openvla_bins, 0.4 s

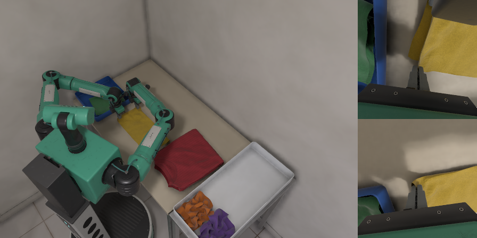R -275 -81 1954, 0 61 79, 64 60 -47, 2. L -384 -16 1905, 0 62 78, 64 60 -47, 2. Base. Camera 1543, 0 -61 -79

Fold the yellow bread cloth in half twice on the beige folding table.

125 137 142 128 128 128 11 126 135 143 128 128 128 13 128 128 128
